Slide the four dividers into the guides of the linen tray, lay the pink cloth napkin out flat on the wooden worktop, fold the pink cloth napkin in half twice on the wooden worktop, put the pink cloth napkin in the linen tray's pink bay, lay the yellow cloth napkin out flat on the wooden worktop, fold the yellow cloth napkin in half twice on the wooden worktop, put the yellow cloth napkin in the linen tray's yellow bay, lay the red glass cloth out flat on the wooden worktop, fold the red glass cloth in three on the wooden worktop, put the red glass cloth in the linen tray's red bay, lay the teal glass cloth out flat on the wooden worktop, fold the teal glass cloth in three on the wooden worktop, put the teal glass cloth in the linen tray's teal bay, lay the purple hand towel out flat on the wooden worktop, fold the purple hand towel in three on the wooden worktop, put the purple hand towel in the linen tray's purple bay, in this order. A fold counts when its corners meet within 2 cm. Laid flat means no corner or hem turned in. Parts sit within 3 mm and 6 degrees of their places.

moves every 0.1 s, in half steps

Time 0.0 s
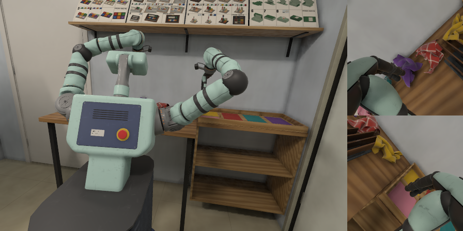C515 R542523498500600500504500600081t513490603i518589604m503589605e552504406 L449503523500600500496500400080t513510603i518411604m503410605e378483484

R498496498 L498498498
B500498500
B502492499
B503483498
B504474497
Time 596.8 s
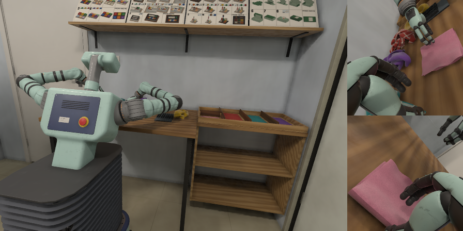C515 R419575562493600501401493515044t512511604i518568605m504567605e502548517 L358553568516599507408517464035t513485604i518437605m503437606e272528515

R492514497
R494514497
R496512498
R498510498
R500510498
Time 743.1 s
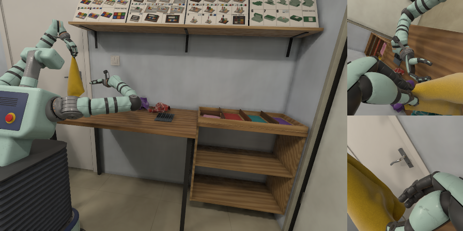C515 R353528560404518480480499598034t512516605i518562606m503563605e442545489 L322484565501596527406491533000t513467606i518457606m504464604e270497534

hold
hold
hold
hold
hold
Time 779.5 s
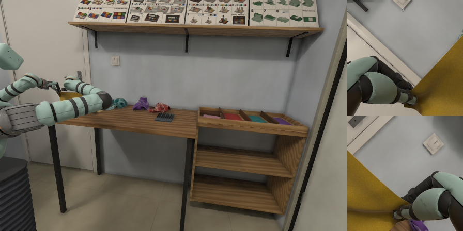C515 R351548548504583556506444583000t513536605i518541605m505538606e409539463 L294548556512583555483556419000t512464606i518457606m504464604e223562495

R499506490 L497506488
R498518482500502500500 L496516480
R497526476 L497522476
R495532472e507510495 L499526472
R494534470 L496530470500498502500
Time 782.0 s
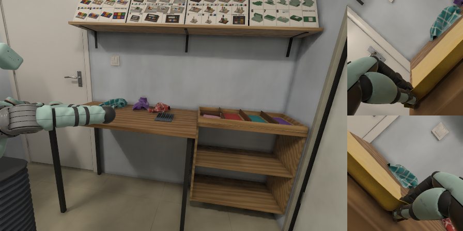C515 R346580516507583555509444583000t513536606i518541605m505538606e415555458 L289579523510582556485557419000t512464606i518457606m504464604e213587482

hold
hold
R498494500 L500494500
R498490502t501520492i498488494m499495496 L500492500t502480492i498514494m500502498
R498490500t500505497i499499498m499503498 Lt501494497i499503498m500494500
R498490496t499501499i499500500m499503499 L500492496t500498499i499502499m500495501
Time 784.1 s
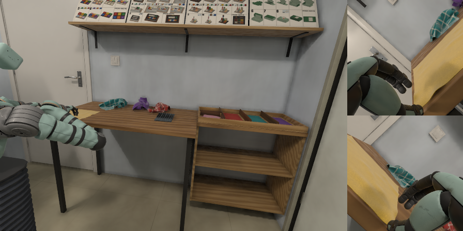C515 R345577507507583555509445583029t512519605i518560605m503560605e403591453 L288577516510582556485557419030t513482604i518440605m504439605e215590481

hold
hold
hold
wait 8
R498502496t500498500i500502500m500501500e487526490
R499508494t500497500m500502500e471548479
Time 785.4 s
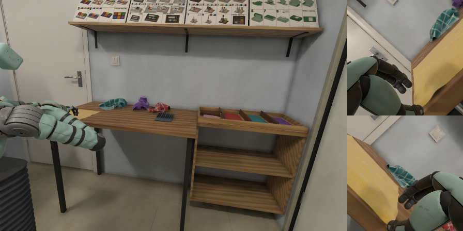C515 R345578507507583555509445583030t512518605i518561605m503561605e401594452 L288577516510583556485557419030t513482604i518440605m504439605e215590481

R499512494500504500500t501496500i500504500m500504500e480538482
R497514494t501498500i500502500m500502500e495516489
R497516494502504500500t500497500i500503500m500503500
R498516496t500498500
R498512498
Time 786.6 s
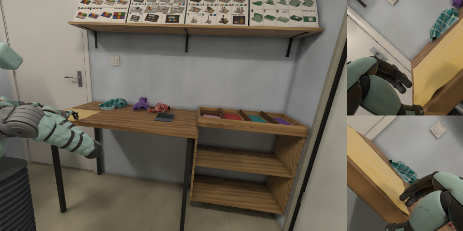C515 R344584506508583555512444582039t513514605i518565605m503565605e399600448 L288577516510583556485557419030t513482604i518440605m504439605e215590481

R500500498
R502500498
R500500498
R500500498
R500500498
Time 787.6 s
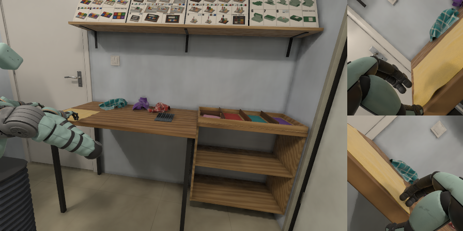C515 R344585506508583555512444582040t513514605i518566605m503566605e400600447 L288577516510583556485556419030t513482604i518440605m504439605e215590481

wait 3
R500498500
R500498504
R501498506
R501498506
R501498506
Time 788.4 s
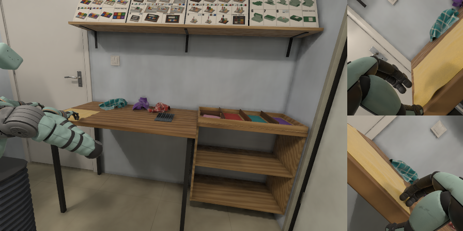C515 R345585507508583555512444582040t513514605i518566605m503566605e400600447 L288577516510582556485557419030t513482604i518440605m504439605e215590481

R501498506
R500498504m501499500
hold
hold
hold
R500492498i500499500
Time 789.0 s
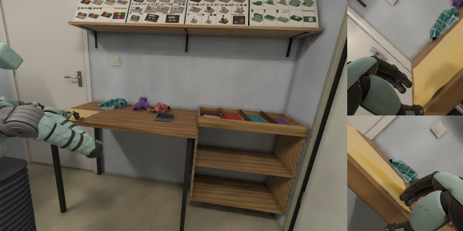C515 R345585508508583555512444582040t513513605i518566605m504566605e401599448 L288577516510583556485557419030t513482604i518440605m504439605e215590481

R500484498
R498478498
R498474496m499500500
R500476496
R500482496
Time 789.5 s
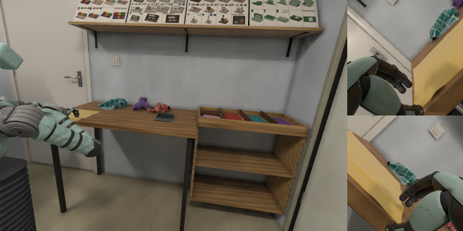C515 R345580508508583555512444582039t513513605i518565605m503565605e398599450 L288577516510582556485557419030t513482604i518440605m504439605e215590481

hold
R498494498
hold
hold
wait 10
R502502496504500500500t500498500i500502500m500502500 L500502498504498500500t500503500i500497500m500497500
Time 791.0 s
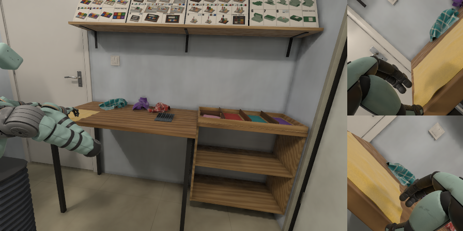C515 R344580508508583555512444582039t513513605i518565605m503565605e397599451 L288577516510583556485557419030t513482604i518440605m504439605e215590481

R501506494508500499500t500497500i500503500m500503500 L500510500508498499500
R501508492512500499500t500496500i500504500m500504500 L500516500514496498500t500508500i500492500m500492500
R501512490516500498500t500498500m500502500 L500520500516494496500t500503500i500497500m500498500
R499514492512500499500t500498500i500502500m500502500e528488485 L500522500512496497500t500506500i500494500m500495500
R499514494506500499500e521490489 L500520500506498499500
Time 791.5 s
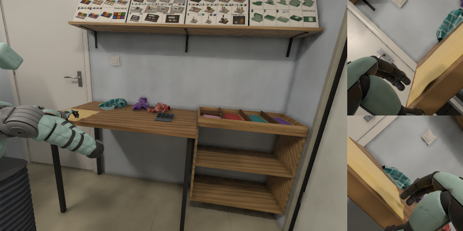C515 R345583507509577563511436576046t513510605i518569605m503569605e403598446 L288582517509576564489565425041t512488604i518434605m504434605e212591479

R500514496 L500518500
R500512498 L502514500
hold
R500498498 L500498498
hold
hold
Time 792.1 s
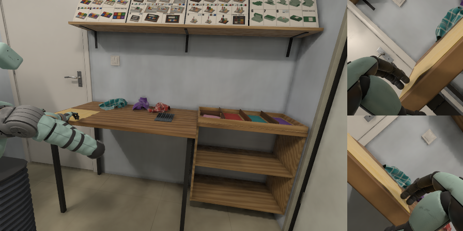C515 R345586507510576564511435575048t512509605i518569605m503570605e404598445 L288586517509575565489566425048t512491604i518430605m504431605e211592478

hold
L500498498
R500498500
L500498500
L500498500
R500498498
R500500500 L500498500
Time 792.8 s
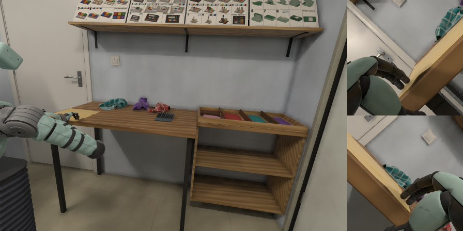C515 R345586507510576564511435575048t512509605i518569605m503570605e405598445 L288586517509575565489566425048t512491604i518430605m504431605e210592477

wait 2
L500498498
R500498500
L500498500
L500498500
R498498498
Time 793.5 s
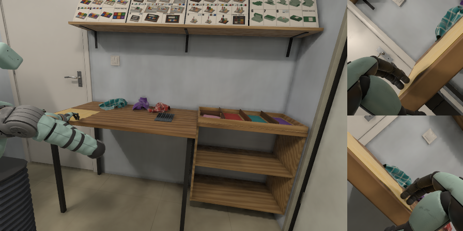C515 R345587508510576564511435575048t512509605i518569605m503570605e405598445 L288586518509575565489566425048t512491604i518430605m504431605e210592477

L500500498
R500498500 L500500500
hold
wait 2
Rm501500500
R500500498
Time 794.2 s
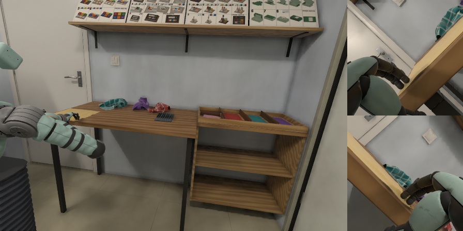C515 R345587508510576564511435575048t512509605i518570605m504570605e405598445 L288587518509575565489566426049t512491604i518430605m504430605e210591477

hold
Li500501501m500500501
R500496498m500499500 L500498496
R499498494 L499498490
R499498490 L498498486i500502500
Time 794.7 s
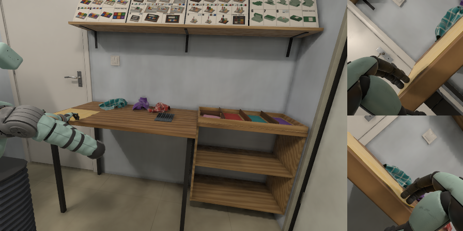C515 R345587507510576564511435575049t513509605i518571605m504571605e405598444 L288587517509575565489566426050t512491604i518429606m504429606e210592477

R499498488 L498498486
R497498488m500498500 L498498486m500502499
R495498489 L498498484i500503499
R495498491500498500500i500498500m499498500 L498498484
R497498490 L502498486
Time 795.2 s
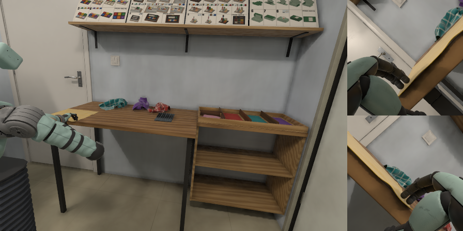C515 R344587504509576565510435575049t513509605i518571605m503571605e404599443 L288587513509575565489566426049t512492604i518430605m504430605e211595475

R497498490e477538475 L506498485500502498500
R497498490m500498500e443578448 L504498483i500502500
R501500490500502500500e428582438 L495498489500498500500e510540469
R505500493i500498501m500497500e433564446 L492500497500498502500m499502500e522566447
Rm500497500e436550455 Le530568444
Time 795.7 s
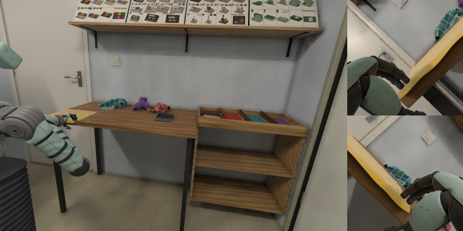C515 R344587502509576564511435575049t513509605i518571606m503571606e390615432 L287587511510575565489566425049t512492604i518430605m503430605e214603469

Re433544460 Le537564443
Ri500497500m501497500e429538460 Li500502501e543560440
Rm501497499e427532460 Lm500501500e547554440
Re423526463 Le551548439
Ri499497499m500497499e421520463 Le555542439
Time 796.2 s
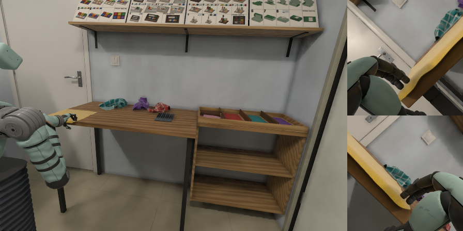C515 R344587502509576565511435575048t513509605i518570606m504570605e370625421 L287587511510575565489566425049t512492604i518430606m503430605e227619453

Rm500497500e419514465 L500500500e559536439
Re418508468 Lm501501500e561528438
Re418500468 Le563522438
Ri500498500e418494468 Le547512452
R500500500e416488470 Li500503499
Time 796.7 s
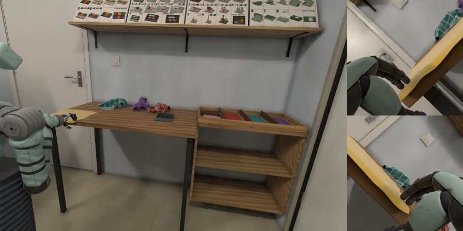C515 R345586502510575565510434574046t513509605i517568605m504568605e352627414 L287586510510575565489566426048t512492604i518431606m504431605e241626439

R500502502498500500500i501501500m500501500 L500500502500500500500i500501499
Lm500499500
Ri500502500m500502500
hold
Lm499500500
Rm499500500
Li500500501
hold
hold
Ri501500501
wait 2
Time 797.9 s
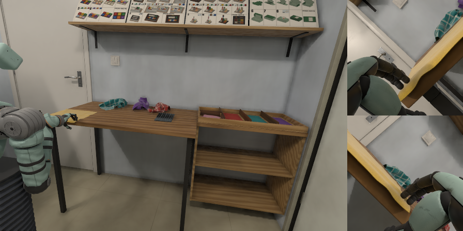C515 R345587503510576565510435575049t513509605i518570606m504570605e352627414 L287587511510575565489566426049t512492604i518430606m503430605e241626439

Ri500499500m501500500
Li500501499
hold
hold
R500496498500500500500i500499499 L500496498i500501500m501500500
hold
Ri499498499
Ri499499500 Li500499500
L500498498
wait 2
R498496502500500500500
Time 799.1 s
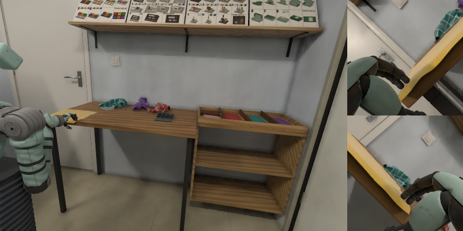C515 R345587503511576564509435575048t513509605i517569605m504570605e352627414 L287587511510575565489566426049t512492604i518430605m504430605e241626439

R498486516503498492500e526498529
R497478529506496483500e548494549
R501484522505498487500i501501500e537494536
hold
hold
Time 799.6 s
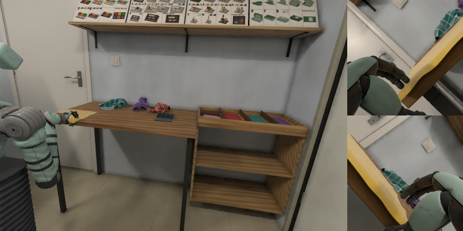C515 R345584507516573567503432573048t513509605i518570605m504570605e359626421 L287587511510575565489566426049t512492604i518430605m504430605e241626439

hold
hold
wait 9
Re527498511
Re578488533
Re613474549
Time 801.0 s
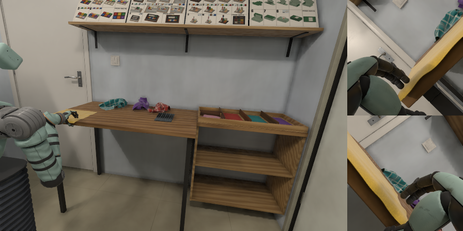C515 R345584507516573567503432573048t513509605i518570605m504570605e366625424 L287587511510575565489566426049t512492604i518430605m504430605e241626439

Re620458556
R500496498e612444559
Re602432558
Re592422557
Re581414555
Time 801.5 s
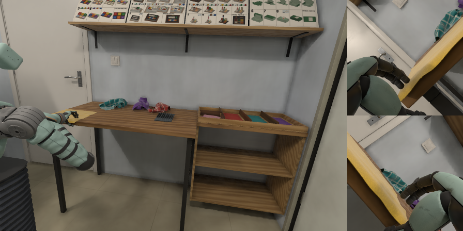C515 R345584507516572567503432573048t513509605i518570605m504570605e396609440 L287587511510575565489566426049t512492604i518430605m504430605e241626439

Re569406554
Re559400551
Re541416541
hold
hold
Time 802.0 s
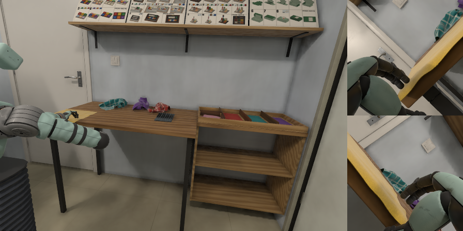C515 R345584507516572567503432573048t513509605i518570605m504570605e408588451 L287587511510575565489566426049t512492604i518430605m504430605e241626439

hold
L502492500t500499500i500501500e539504475
L500490504t500494500i500504500m500502500e573506453
L500488504t500497500i500503500
L500488504500498500500t500493500i500507500m500507500
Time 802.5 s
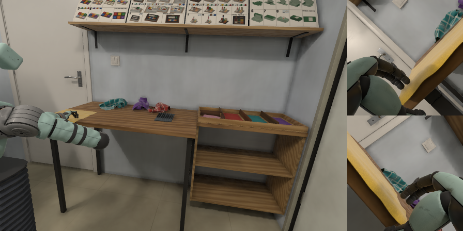C515 R345584507516573567503432573048t513509605i518570605m504570605e408588450 L288585512510575565489566425044t513488604i518433605m504431605e251626433

L499488506t500490500i500511500m500512500e501496522
L499488508t500489500i500512500m500512500e489496529
L499486508t500490500i500511500m500512500e491494527
L501486506t500497500i500504500m500505500e495494525
L500486502t500497500i500505500m500505500e493496523
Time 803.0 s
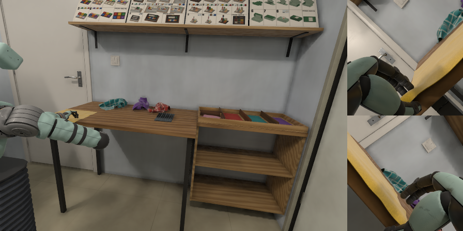C515 R345584507516573567503432573048t513509605i518570605m504570605e408588450 L288583514509575565489566425018t513476605i518446605m504446605e250625439

L500490500t500497500i500505500m500505500e492496521
L498492500t500496500
Lt500495500i500504500m500504500
L500496498t500495500
Lt500495499i500503499m500502499
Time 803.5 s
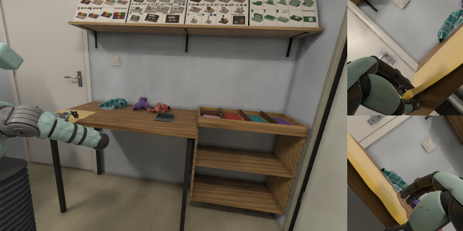C515 R345584507516573567503432573048t513509605i518570605m504570605e408588451 L288581514509575565489566425007t513472605i518452605m504452606e250625442

Lt501487496i499509497m500505498
Lt502481492i499513495m500507497
Lt502483492m500507497
Lt502484493i499511495
Lt502484493
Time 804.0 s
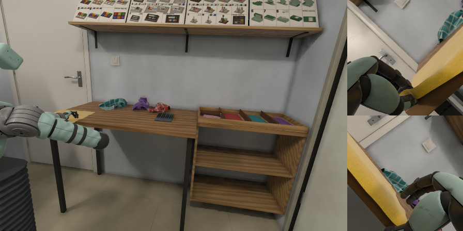C515 R345584507516573567503432573048t513509605i518570605m504570605e408588451 L288581514509575565489566425000t513466603i518456605m504456604e250625442

hold
Lt503483493i500512495
hold
R500496502 L500498502 B499500500
R501496506 L501498506 B497500500
R501496510 L499496510m500505499 B494500500
R502496516e507480507 L500496516 B491500500
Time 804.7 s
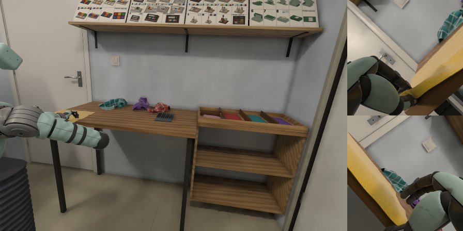C515 R345584508516573567503432573048t513509605i518570605m504570605e408588449 L288581515509576565489566425000t512466604i516456605m504457604e250624441

R500496520 L503496522m500505498 B488500500
R501496522 L503498524i501512495 B487500500
R503496526 L503498524 B486500500
R503496528 L503498526 B486500500
R503496524 L503498526t503482492 B487500500
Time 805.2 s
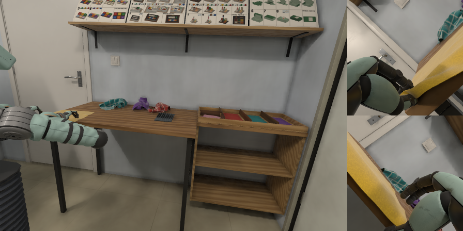C515 R345584508516573567503432573048t513509605i518570605m504570605e409583444 L288581515509576565489566425000t512466604i520458604m503457604e249623439

R503496522 L501498524 B488500500
R502496518e503484508 L500498518 B489500500
R499496512e503486506 L501498512 B492500500
R499498506 L501498508 B495500500
R500498504
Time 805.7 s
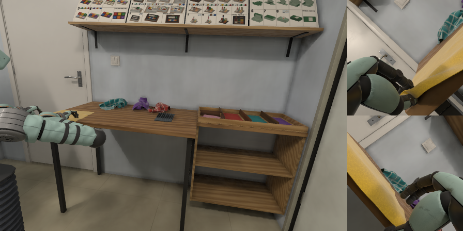C515 R345584507516573567503432573048t513509605i518570605m504570605e408580441 L288581514509575565489566425000t512466603i520458604m503457604e248621437

L498498500
hold
hold
hold
hold
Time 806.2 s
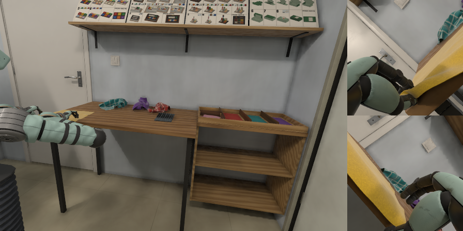C515 R345584507516573567503432573048t513509605i518570605m504570605e408580440 L288581514509575565489566425000t512466604i520458604m503457604e248621437

Le487498510
L500496498e448488534
Le413470561
Le400456570
Le406442570
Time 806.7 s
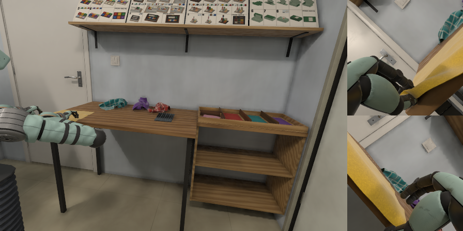C515 R345584507516573567503432573048t513509605i518570605m504570605e408580440 L288581514509575565490566426000t512466603i520458604m503457604e232616448

Le411430567
Le419418566
Le431410563
Le442402557
Le452394552
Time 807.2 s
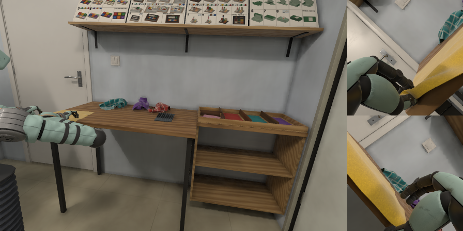C515 R345584507516573567503432573048t513509605i518570605m504570605e408580440 L288581514509575566489566426000t512466603i520458604m503457604e212593465

Le463396545
Le479430527
L500498498
hold
hold
R498496496500500502500i500499500m500499500
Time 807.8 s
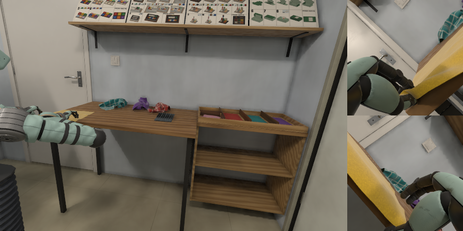C515 R345584507516573567503432573048t513509605i518570605m504570605e408580440 L288581514509575565489566425000t512466603i520458604m503457604e207579471

R495496495498500504500m499500500
R495496493499502506500t500505500i499497500m500499500
R495496491499502508500t500502500i500498500m500498500
R493496489497502510500t500506500i500496500
R495496489497502510500t500501500i500498500
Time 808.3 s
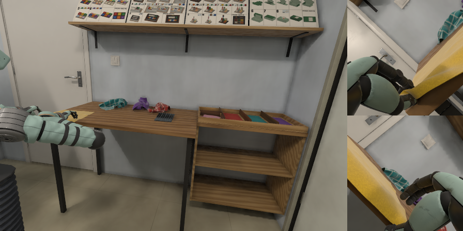C515 R344584506512575565508434574043t513512605i518567605m504568605e407583440 L288581514509575565489566425000t512466603i520458604m503457604e207579471

R495496493t500504500i500495500m500495500
R498496496500500502500t500503500
Rm500495500
Rt500506499i500497500m500499500
Rt500501500i500499500m500498500
R498498498m500499500
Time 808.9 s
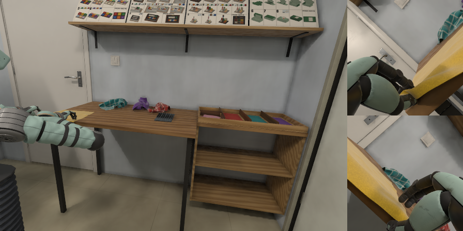C515 R343583505510575565510434575031t513518604i518561605m504563605e406584440 L288581514509575565489566425000t512466603i520458604m503457604e207579471

R498498500t500506499i500496499m500497499
Rt500502500i500498500m500498500
Rt500504499i500498500m500499500
Rt501510498i500494499m500497500
Rt500501500i500500501m500500501
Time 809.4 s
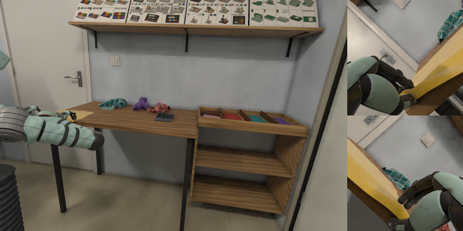C515 R343584505510575565510434575023t513523603i518557605m504560605e406584440 L288581514509575565489566425000t512466603i520458604m503457604e207579471

Rt500505500i500497500m500498500
Rt500509498i500494499m500495499
Rt500495501i500502500m500499500
hold
hold
